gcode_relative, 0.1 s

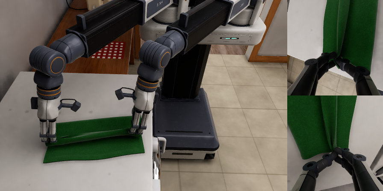R 710 -547 903, 26 -15 -95, 96 18 23, 0, tips 0 -5 146, 12 6 148, -12 5 147. L 673 -296 904, 29 -21 -93, -95 -19 -25, 0, tips 0 9 146, 12 -5 148, -12 -5 147. Camera 1105 -269 1479, -71 0 -70, -2 100 2

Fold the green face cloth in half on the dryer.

T1 G91 G1 X2.0 Y0.3 Z-3.8 A0.0 B0.0 C0.0 S0.2
T2 G91 G1 X1.5 Y0.0 Z-3.6 A-0.2 B0.0 C0.0 S0.0
